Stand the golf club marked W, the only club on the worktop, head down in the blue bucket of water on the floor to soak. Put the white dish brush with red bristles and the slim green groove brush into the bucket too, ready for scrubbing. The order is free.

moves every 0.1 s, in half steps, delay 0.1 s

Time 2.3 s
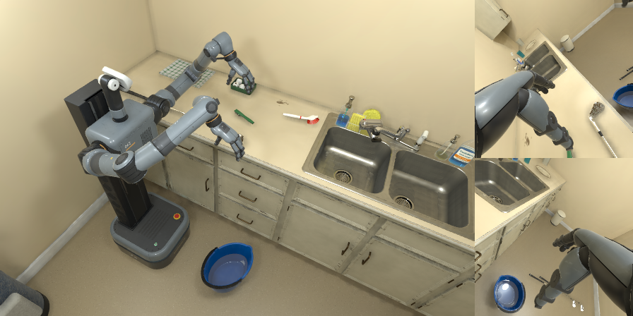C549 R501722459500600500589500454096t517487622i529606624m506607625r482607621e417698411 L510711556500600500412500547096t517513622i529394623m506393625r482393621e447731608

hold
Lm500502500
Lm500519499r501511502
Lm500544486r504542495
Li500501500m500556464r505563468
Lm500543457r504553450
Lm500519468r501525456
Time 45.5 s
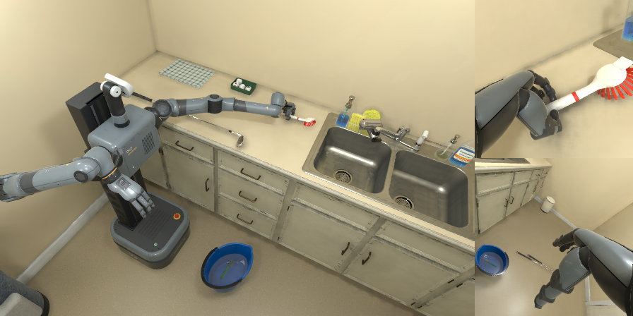C549 R418736400502600502587499450096t517487622i529606623m506607625r482607621e312718401 L593791595528596490456504410006t517471607i525441609m506456567r487459560e478754575

L442500520e443482583
L442500520
L442500520
L445500519
L448502518
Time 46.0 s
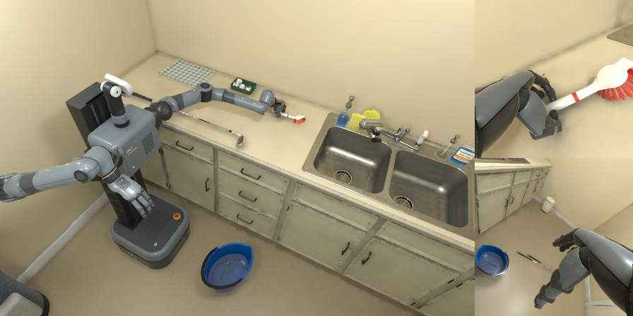C549 R418735401502600502587499450096t517487622i529606623m506607625r482607621e312718401 L578790600528596490456504410006t517471607i525441609m506456566r487459559e463749596

L454502515
L463500510
L474500507
hold
hold
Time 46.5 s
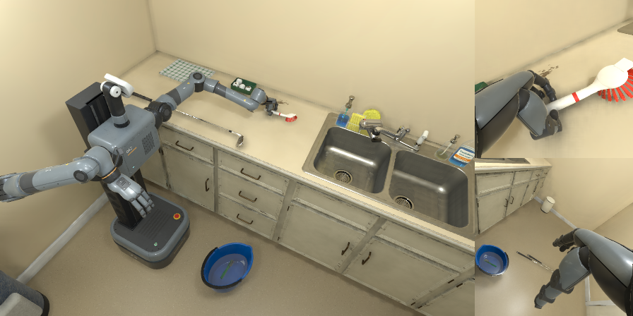C549 R417736401502600502587499450096t517487622i529606623m506607625r482607621e312718401 L567790604528596490456504410006t517470607i525441609m506456566r487459559e453739604

L500502500
hold
hold
Lt501499500i500503499
Lt500499500i500501500
Lt500501500i500499500
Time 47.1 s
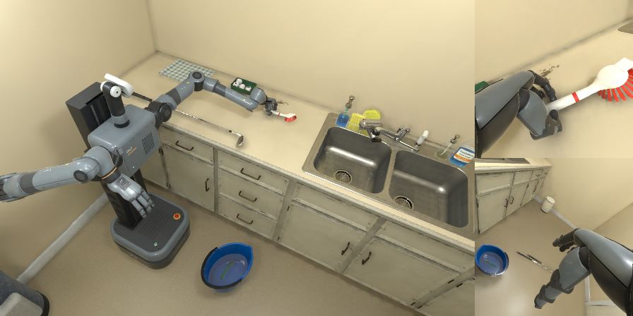C549 R417736401502600502587499450096t517487622i529606623m506607625r482607621e312718401 L566790604527596490456503410006t517470607i525441609m506456566r487459559e453738604

Lt500502500i500498500
Lt500503500i500498499
Lt500503501i500497500
Lt500508500i501491500m500500503r500501502
L500498500t500509500i501488500m500500505r500501505
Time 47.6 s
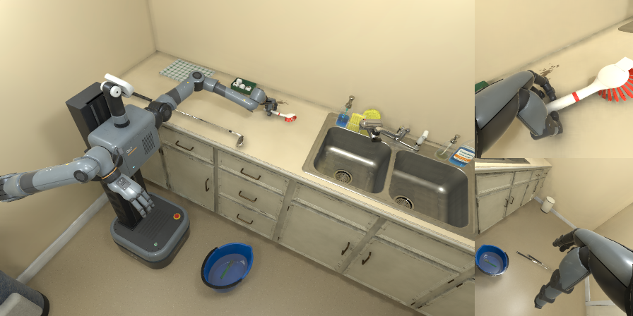C549 R418736401502600502587499450096t517487622i529606623m506607625r482607621e312718401 L566791604527596490456503410010t517473607i525438609m506456566r487459559e453739604

Lt500506500m500500506r500501506
Lm500500505r500500505
Lm500500504r500500503
Lr500500502
Lm500500502
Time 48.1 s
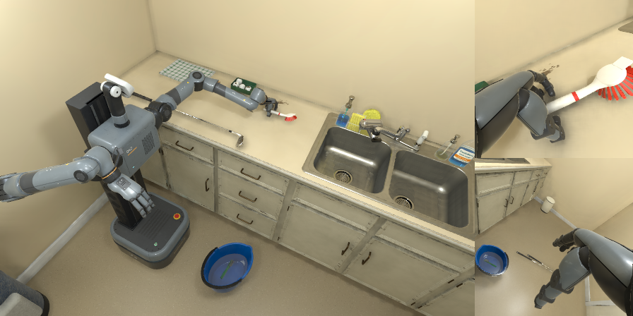C549 R418736401502600502587499450096t517487622i529606623m506607625r482607621e312718401 L566791604527596490456503410024t517481608i526426609m506456573r487460565e453739604

hold
L503494499
L511480497499500502500m500500501
L516470495502498505500
L518472491507496517500
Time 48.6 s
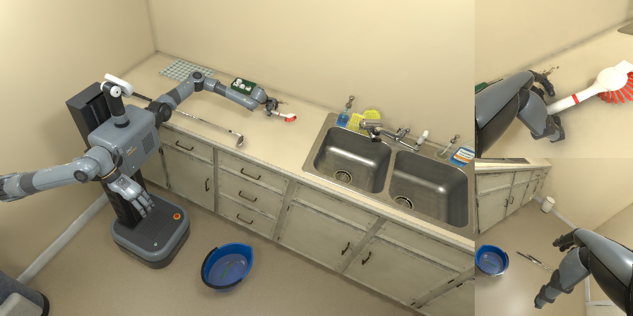C549 R418735401502600502587499450096t517487622i529606623m506607625r482607621e312718401 L567789603527596489456503410024t517481608i526426609m506456575r487460567e454739603

L519480485509496525500
L519486481510496528500
L516490481509496525500
L512492486508496520500
L507494490506498514500
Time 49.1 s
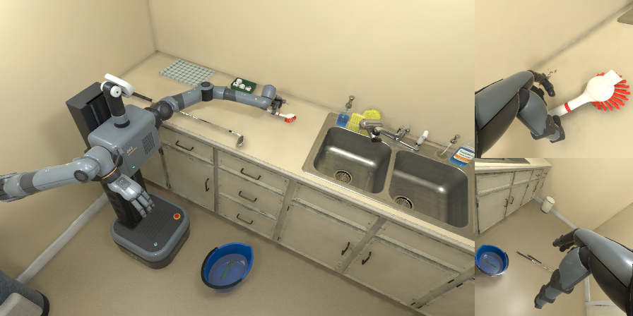C549 R418736401502600502587499450096t517487622i529606623m506607625r482607621e312718401 L572783600507600497459500409024t517481608i526426609m506456575r487460567e468748591

hold
hold
hold
L500500500
L501506498
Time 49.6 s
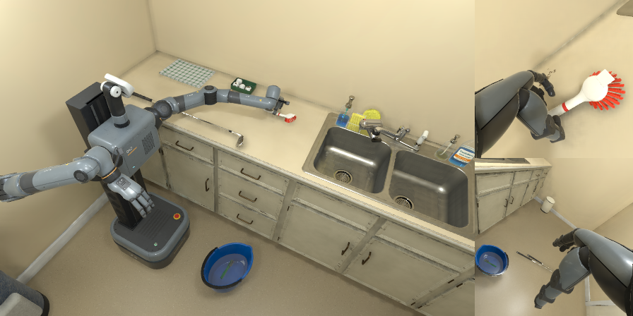C549 R418735401502600502587499450096t517487622i529606623m506607625r482607621e312718401 L572783599501600500459500409024t517481608i526426609m506456575r487460567e472748586

L503520495
L505532494
L505532496501498503500
L503522499
L501510498500500500500
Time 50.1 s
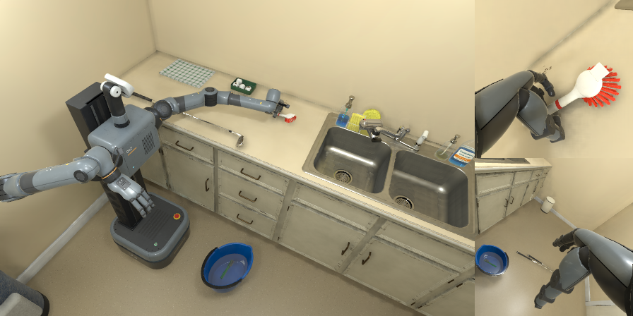C549 R418736401502600502587499450096t517487622i529606623m506607625r482607621e312718401 L573788598500600500460500408024t517481608i526426609m506456575r487460567e473751584

hold
hold
hold
Lt501495500i500504500
Li500505500
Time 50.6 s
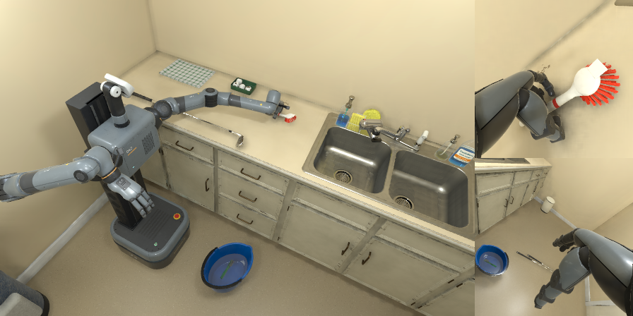C549 R418736401502600502587499450096t517487622i529606623m506607625r482607621e312718401 L573789598500600500460500408024t517481608i526426609m506456575r487460567e473751584

hold
Lt500498500i500505500
Li500505500
Lt500499500i500505500
Lt500497500i500505500
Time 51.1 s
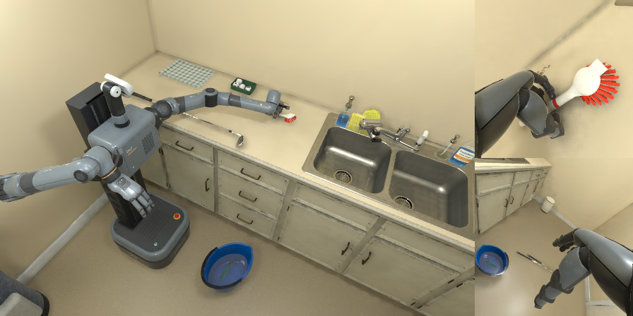C549 R418736401502600502587499450096t517487622i529606623m506607625r482607621e312718401 L573789598500600500460500408014t517476608i526434609m506456575r487460567e473751584

Lt500496500i500505500
Lt500496500i500505500
Lt500496500i500505500
Lt500497500i500505500
Lt500501499i500501499
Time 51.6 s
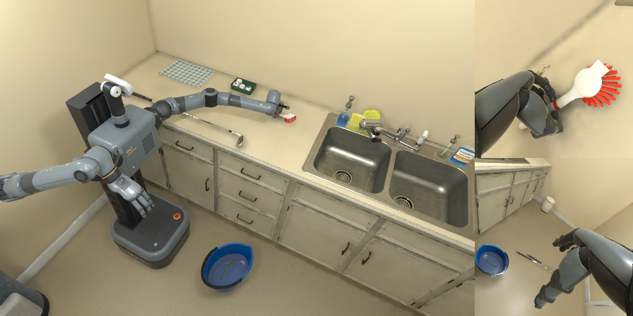C549 R418736401502600502587499450096t517487622i529606623m506607625r482607621e312718401 L573789598500600500460500408007t518471608i525440609m506456575r487460567e473751584

Lt500499498i500502498m500500498r500500499
Lt500497498i500503498m500500497r500500497
hold
L500498500i500504499m500500497r500500497
Lt501497499m500500497r500500497
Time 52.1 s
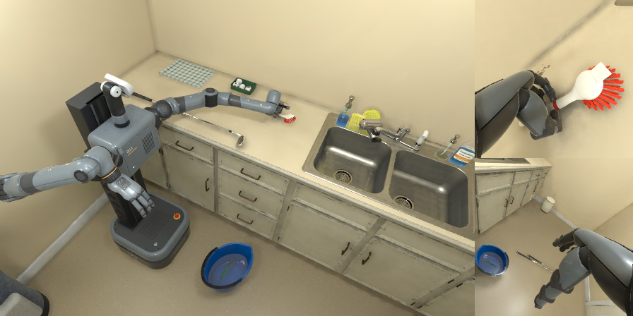C549 R418736401502600502587499450096t517487622i529606623m506607625r482607621e312718401 L573790598500600500460500408006t517471607i525441609m506456572r487460564e473751584

Li500505498m500500497r500500497
Lm500500497r500500497
hold
L500496500m500500497r500499498
L502494501
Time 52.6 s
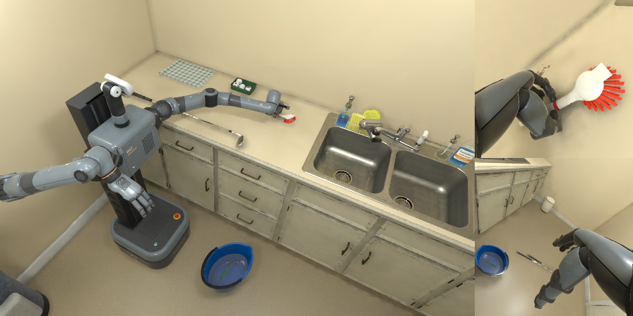C549 R418736401502600502587499450096t517487622i529606623m506607625r482607621e312718401 L573789598500600500460500408005t517471607i525442609m506456568r487460560e473751584

L502490501
L500486500m500499498r500499499
L501480503
L499476502
L496470498
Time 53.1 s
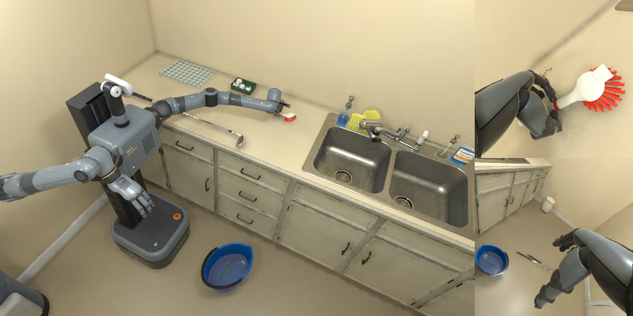C549 R418736401502600502587499450096t517487622i529606623m506607625r482607621e312718401 L574786598500600500460500408006t517471607i525442609m506455565r487458558e473750583

L491462495
L488456492
L488454489
L489454490
L493462492
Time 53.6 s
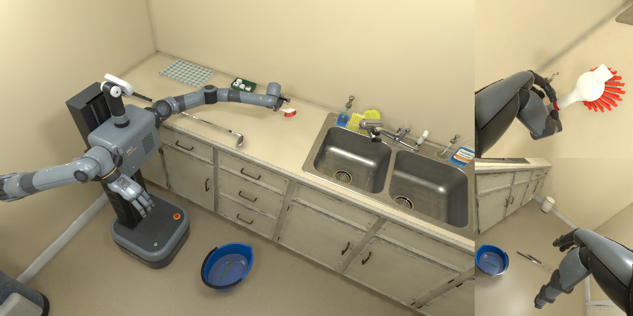C549 R418735401502600502587499450096t517487622i529606623m506607625r482607621e312718401 L571775596500600500460500408006t517471607i525442609m506455565r487458558e473747585

L497480496
hold
L500500500
hold
L498496487500504500500
L496488460502512501500e493492505
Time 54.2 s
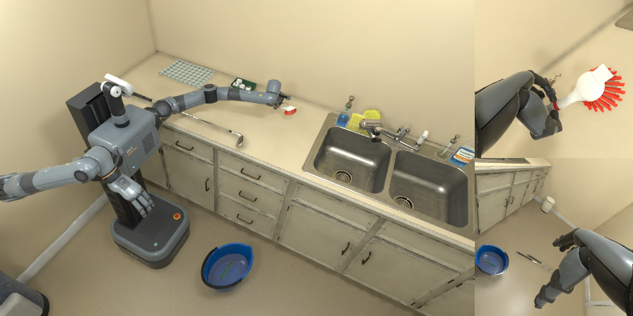C549 R418736401502600502587499450096t517487622i529606623m506607625r482607621e312718401 L571771596500600500460500408006t517471607i525442609m506455565r487458558e473745585

L497484431504520502500e500490504
L501484408504528502500
L503490398503530504500
L504492392502530505500
L502496388502528505500
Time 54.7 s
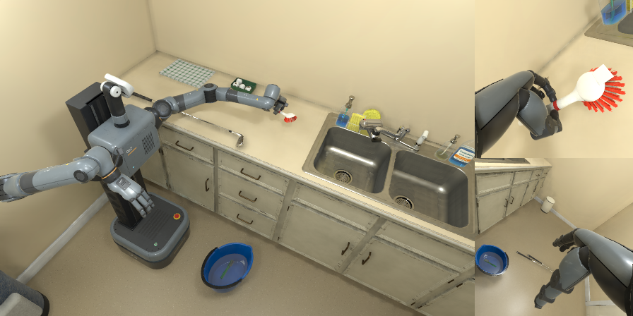C549 R417736401502600502587499450096t517487622i529606623m506607625r482607621e312718401 L570768577499600503443502418006t517471607i525442609m506455565r487458558e473744584

L498498386503526508500
L495502387503524508500
L494506386501524507500
L494508386501524507500e520504452
L492508390501522507500e520502449
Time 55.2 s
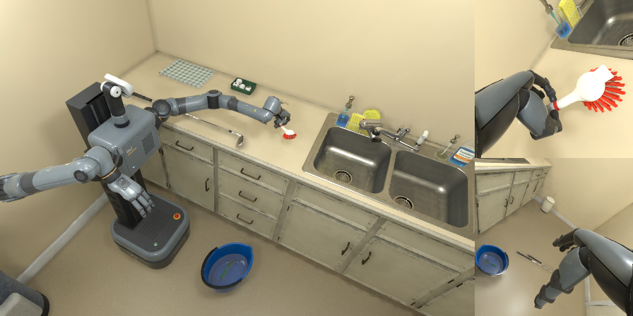C549 R418736401502600502587499450096t517487622i529606623m506607625r482607621e312718401 L570768546493600506425499434006t517471607i525442609m506455565r487458558e480747573

L489508391501520507500e521504443
L488514388501520507500e518506439
L487516390503520508500e516504434
L486518393503518508500e511502436
L485520395501518507500
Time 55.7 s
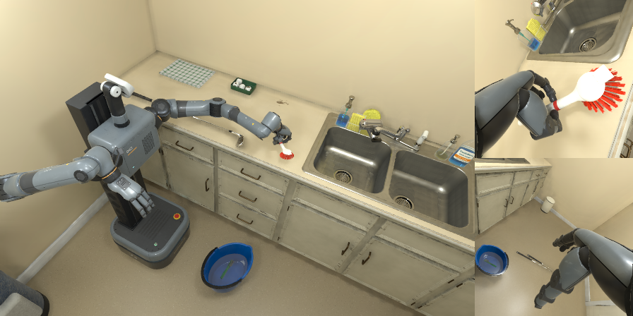C549 R418735401502600502587499450096t517487622i529606623m506607625r482607621e312718401 L567772517488599510413494450006t517471607i525442609m506455565r487458558e485748557

L480524395501518507500
L475528397501516507500
L473528400501516507500
L471528404502516505500
L470534401502516505500
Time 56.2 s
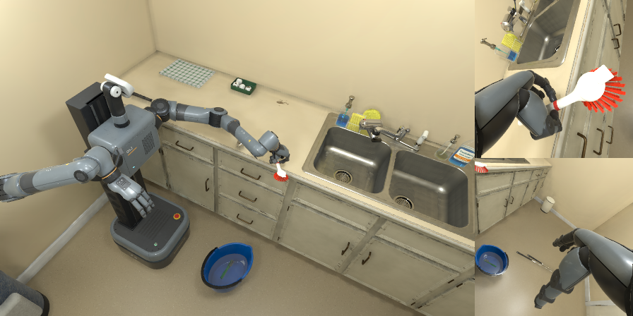C549 R418736400502600502587499450096t517487622i529606623m506607625r482607621e312718401 L561778489482597514407488464006t517471607i525442609m506455565r487458558e486750538

L469542403502514505500e488504433
L467552408500514504500e488508440
L464556414500514504500
L462558417501514503500
L461556419499514502500
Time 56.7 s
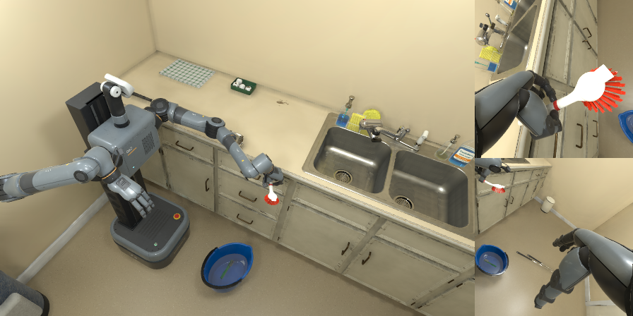C549 R418736400502600502587499450096t517487622i529606623m506607625r482607621e312718401 L552791464479596518404484477006t517471607i525442609m506455565r487458558e482752521

L459562422497514501500
L456570428497514501500
L454578438497512501500
L452582446497512501500
L453584451496512498500
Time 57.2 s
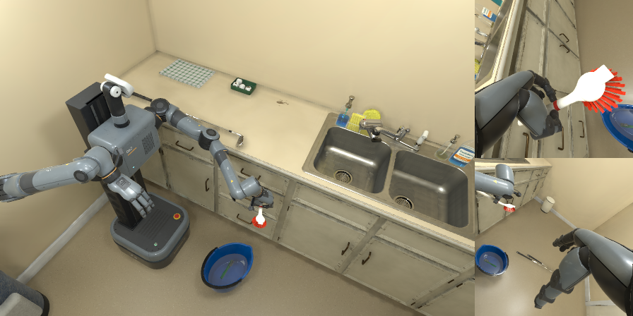C549 R418736400502600502587499450096t517487622i529606623m506607625r482607621e312718401 L540809444480596520402482490006t517471607i525442609m506455565r487458558e475759508

L454586458495512497500e484536492
L453590464493510496500
L451594472493510496500
L450600479491510495500
L449604485491510495500
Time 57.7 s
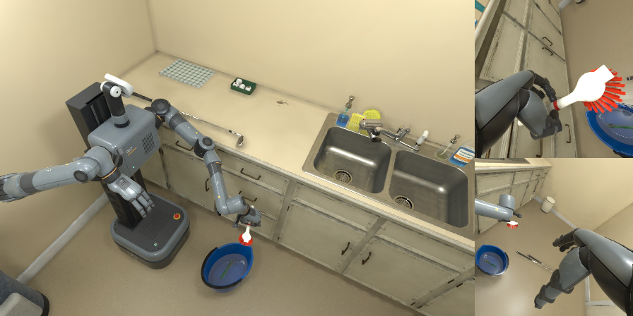C549 R418736400502600502587499450096t517487622i529606623m506607625r482607621e312718401 L528833433484597518401484501006t517471607i525442609m506455565r487458558e470770505

L452602493492510494500
L455600499490508493500
L458600503488508494500e482546522
L461600509488508494500e480544521
L465600516488506492500e475544518
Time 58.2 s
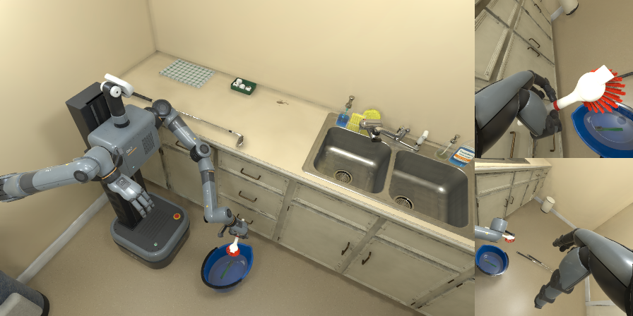C549 R418736400502600502587499450096t517487622i529606623m506607625r482607621e312718401 L515861431491599510401490510006t517471607i525442609m506455565r487458558e464784510

L468594517490506493500e472542515
L474582520492504494500e474536511
L482562518494502495500
L491530509
L498506504
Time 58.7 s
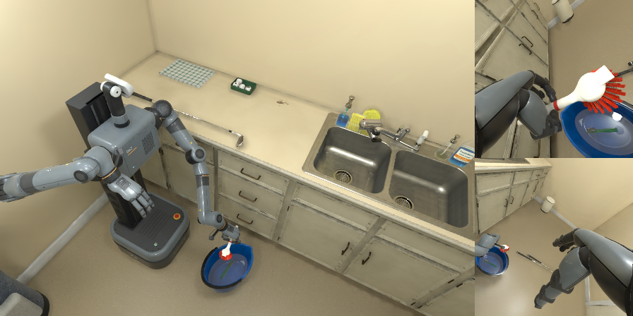C549 R418736400502600502587499450096t517487622i529606623m506607625r482607621e312718401 L508884435497600503401497515006t517471607i525442609m506455565r487458558e457794513

hold
hold
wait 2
R500502500 L500502500
R500508500e501510498 L500508500e502506501
R500516500e501518498 L500516500e504516502
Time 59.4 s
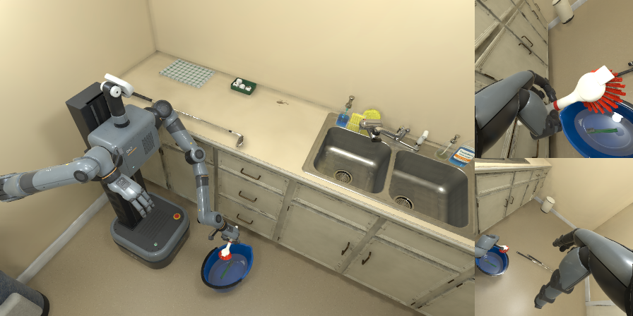C549 R418736401502600502587499450096t517487622i529606623m506607625r482607621e312718401 L507885436498600503401497515006t517471607i525442609m506455565r487458558e456795513

R500522500e501524498 L500522500e502524501
R500526500e501528498 L500526500e500528500
R499532502e500534500 L500534500e502534501
R499540502e500540500 L500540500e502542501
R500546500e500544500 L500546500e498546499
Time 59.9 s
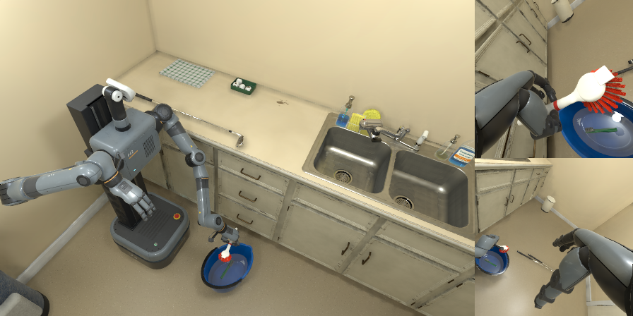C549 R418742401502600502587499450096t517487622i529606623m506607625r482607621e312725401 L507892436498600503401497515006t517471607i525442609m506455565r487458558e456801513

R500552500e496544503 L500550500e494546495
R500554500e495544504 L500554500e491544491
R500546500e499542502 L500546500e496542495
R500540500e500542500 L500538500e501542503
R499542502e500542500 L500542500e500542500
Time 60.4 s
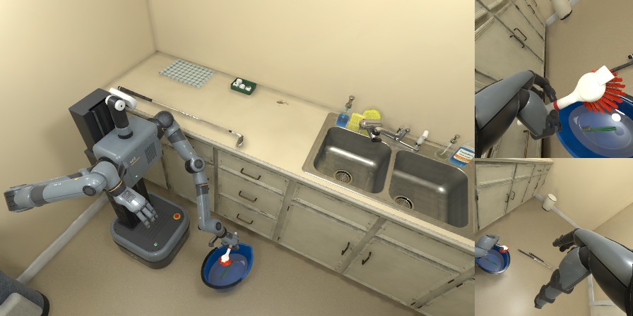C549 R418756400502600502587499450096t517487622i529606623m506607625r482607621e311737401 L507906436498600503401497515006t517471607i525442609m506455565r487458558e455813512

R499544502e500544500 L502544501e498542499
R500540500e501542498 L500538500e501542503
R500540500e500540500 L500540500e501542503
R500542500e499542502 L500544500e500542500
R500542500e501544498 L500540500e502542501
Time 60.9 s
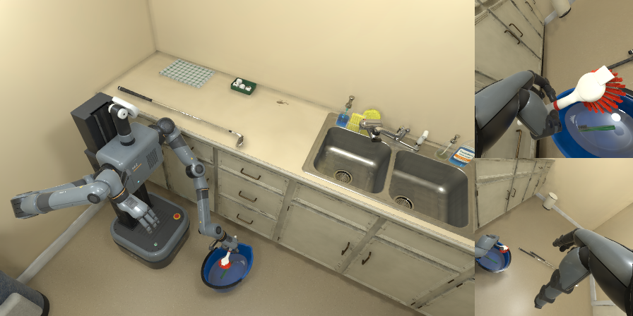C549 R418767401502600502587499450096t517487622i529606623m506607625r482607621e311748401 L507917436498600503401497515006t517471607i525442609m506455565r487458558e455825512

R500540500e501542498 L500536500e503540504
R500538500e500540500 L500538500e502540501
R499542502e499542502 L500542500e498542499
R499542502e500542500 L500542500e500542500
R500540500e500542500 L500540500e502540501
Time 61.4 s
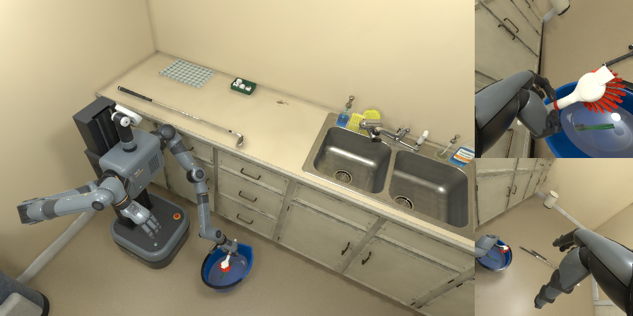C549 R418778401502600502587499450096t517487622i529606623m506607625r482607621e311759401 L507928436498600503401497515006t517471607i525442609m506455565r487458558e455836512

R500542500e500540500 L500542500e500542500
R500542500e500542500 L500542500e500542500
R500540500e501542498 L500540500e501542503
R500542500e500542500 L500542500e500542500
R500542500e500542500 L500542500e500542500
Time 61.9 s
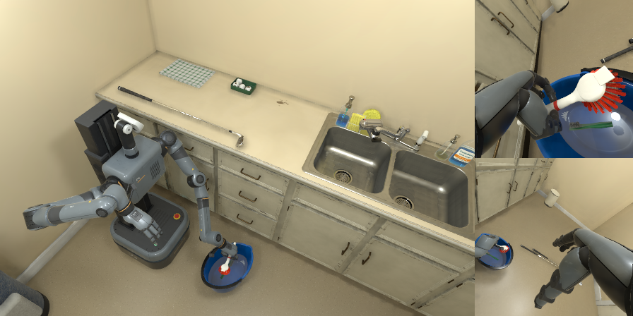C549 R418790401502600502587499450096t517487622i529606623m506607625r482607621e311771401 L507939436498600503401497515006t517471607i525442609m506455565r487458558e455848512

R499542502e500542500 L500542500e500542500
R499540502e500542500 L502540501e502542501
R500542500e500542500 L500542500e500542500
R500542500e500542500 L500542500e500542500
R500540500e501542498 L500540500e501542503
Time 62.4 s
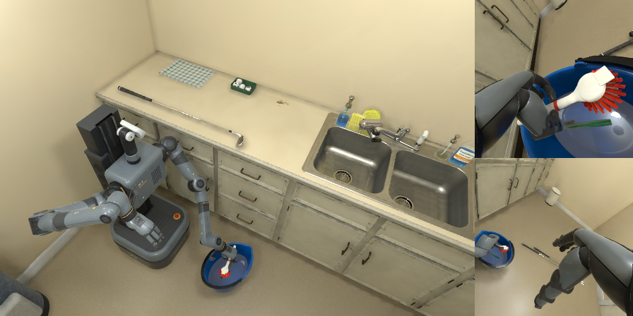C549 R418801401502600502587499450096t517487622i529606623m506607625r482607621e311782401 L507951436498600503401497515006t517471607i525442609m506455565r487458558e455859512

R500542500e500542500 L500542500e500542500
R500542500e500542500 L500542500e500542500
R500540500e500542500 L500540500e501542503
R500540500e500542500 L500540500e501542503
R499544502e500544500 L500544500e500542500
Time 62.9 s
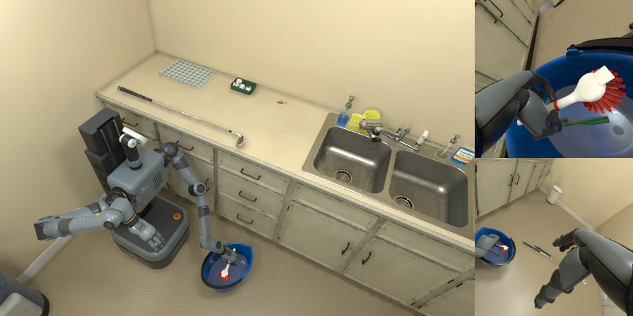C549 R418813401502600502587499450096t517487622i529606623m506607625r482607621e311794401 L507962436498600503401497515006t517471607i525442609m506455565r487458558e455870512

R500544500e500544500 L500544500e500542500
R500542500e500542500 L500540500e501542503
R500540500e500542500 L500540500e501542503
R499540502e501542498 L500540500e501542503
R500536500e502542496 L500536500e504540505
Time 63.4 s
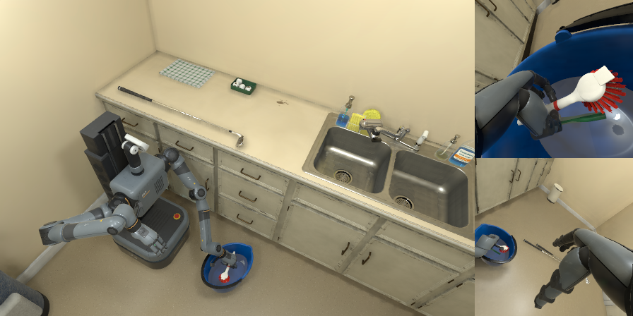C549 R418824401502600502587499450096t517487622i529606623m506607625r482607621e311805401 L507974436498600503401497515006t517471607i525442609m506455565r487458558e455882512

R500530500e505540496 L500530500e509538509
R500524500e504532497 L500522500e507530508
R500516500e501520498 L500516500e503520504
R500510500e500510500 L500510500e500510500
hold
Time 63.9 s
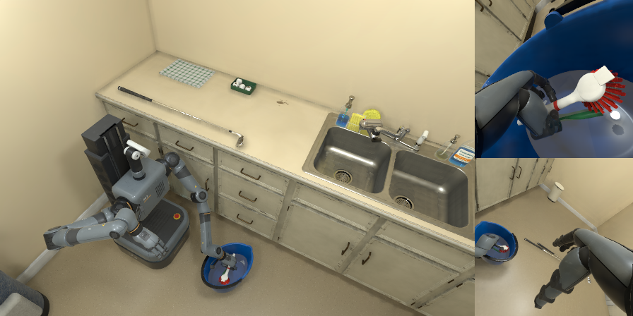C549 R418832401503600502587499450096t517487622i529606623m506607625r482607621e312814400 L507981436498600503401497515006t517471607i525442609m506455565r487458558e457891514

hold
hold
hold
Lt501498500i500503498
Lt500499500i500501500
Lt500501500i500499500
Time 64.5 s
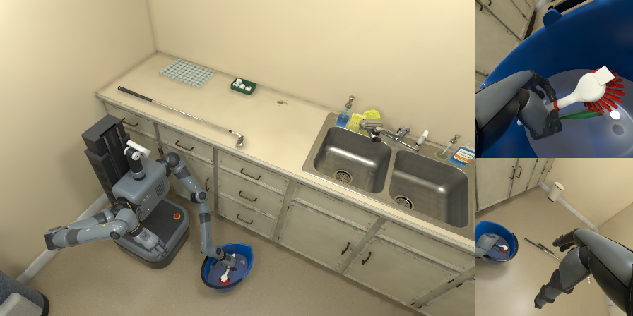C549 R418832401502600502587499450096t517487622i529606623m506607625r482607621e312815400 L507982436498600503401497515006t517471608i525442609m506455565r487458558e457891514

Lt500502499i500498500
Lt500503500i500498500
Lt500504500i500494500m500500502r500501502
Lt500509502i501489500m500501505r500501505
Lt500509500i501488499m500501507r500501505
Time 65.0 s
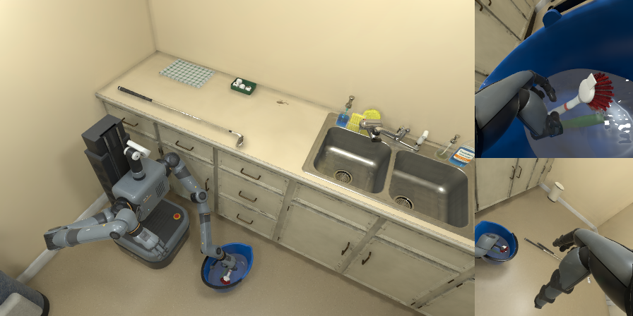C549 R418832401502600502587499450096t517487622i529606623m506607625r482607621e312815400 L507982436498600503401497515012t517475608i525437609m506455566r487459559e457891513

Lt500505500i501491500m500501507r500501505
Lm500500505r500501504
hold
Lr500500502
Lm500500501
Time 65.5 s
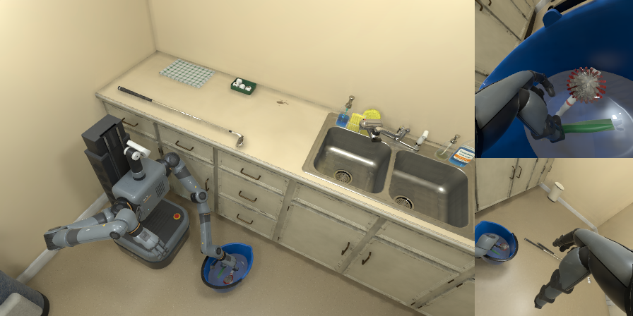C549 R418832401502600502587499450096t517487622i529606623m506607625r482607621e312815400 L507982436498600503401497515024t517481608i526426609m506456574r487460566e457891514

hold
hold
hold
hold
hold
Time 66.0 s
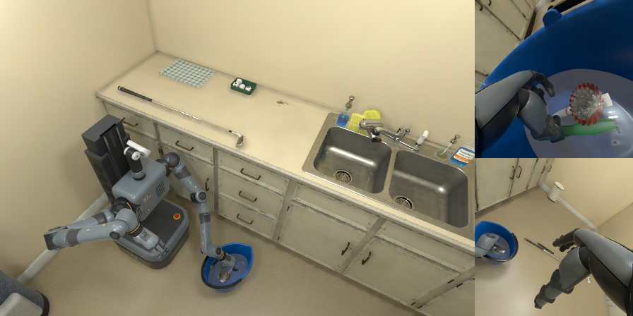C549 R418832401502600502587499450096t517487622i529606623m506607625r482607621e312815400 L507982436498600503401497515024t517481608i526426609m506456575r487460567e457891514

hold
hold
hold
hold
hold
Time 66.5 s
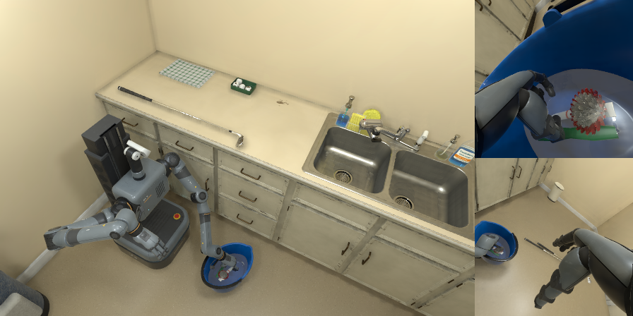C549 R418832401502600502587499450096t517487622i529606623m506607625r482607621e312815400 L507982436498600503401497515024t517481608i526426609m506456575r487460567e457891513

hold
hold
hold
hold
hold
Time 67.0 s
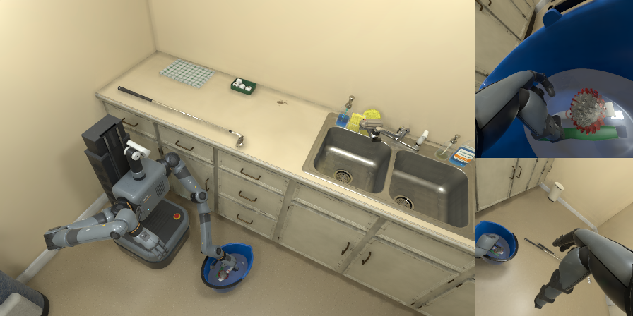C549 R418832401502600502587499450096t517487622i529606623m506607625r482607621e312815400 L507982436498600503401497515024t517481608i526426609m506456575r487460567e457891513

hold
hold
hold
hold
hold
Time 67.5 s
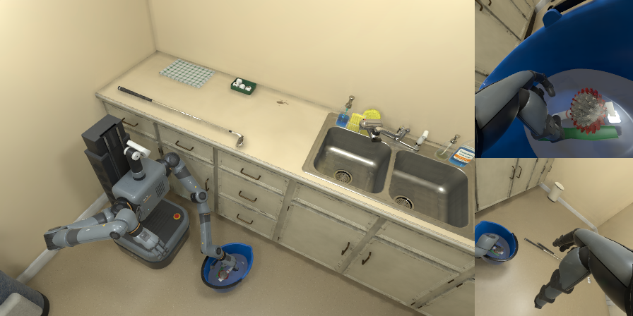C549 R418832401502600502587499450096t517487622i529606623m506607625r482607621e312815400 L507982436498600503401497515024t517481608i526426609m506456575r487460567e457891514

hold
R500496500 L500498500
R500490500e500490500 L500492500e500490500
R499484502e499482502 L500484500e498482499
R499478502e499476502 L502476501e498476499
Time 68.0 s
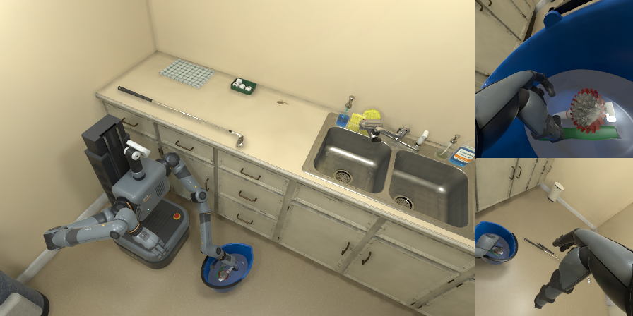C549 R418831400502600502587499450096t517487622i529606623m506607625r482607621e312814400 L507981436498600503401497515024t517481608i526426609m506456575r487460567e457891514

R500472500e500470500 L500472500e498470499
R500464500e500464500 L500466500e498464499
R500460500e500460500 L500458500e501460503
R500454500e502460496 L499452502e503458506
R500448500e505456496 L500448500e507456508
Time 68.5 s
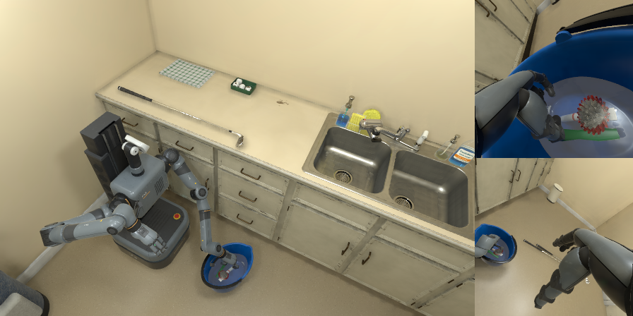C549 R418822401502600502587499450096t517487622i529606623m506607625r482607621e312806400 L507971436498600503401497515024t517481608i526426609m506456575r487460567e457882514

R500452500e504458497 L500452500e504458505
R500460500e500460500 L498458499e500460500
R500458500e500460500 L500460500e500460500
R499460502e500460500 L500462500e500460500
R499462502e500460500 L500460500e500460500
